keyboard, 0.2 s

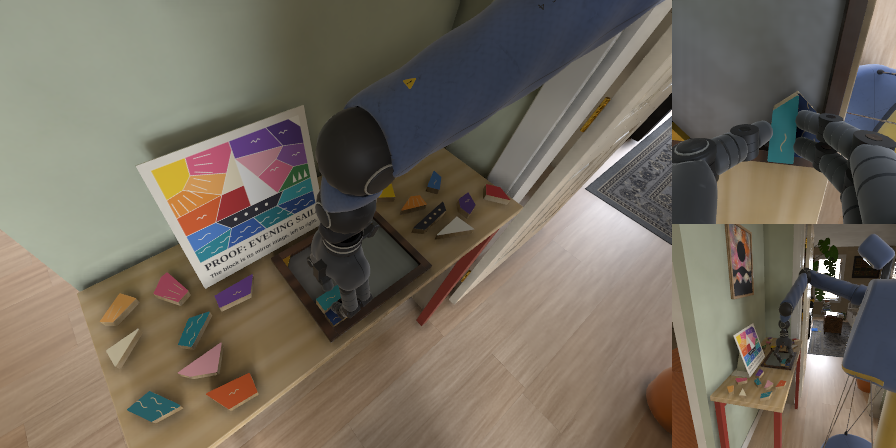R 38 583 276, 1 100 0, 66 -1 -75, 22, tips 0 -23 176, 15 21 178, -15 21 178. Base. Camera 629, 5 80 60, 100 -7 0

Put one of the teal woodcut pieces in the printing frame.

> x14 thumb 0 -7 2 index 0 6 2 middle 0 6 2
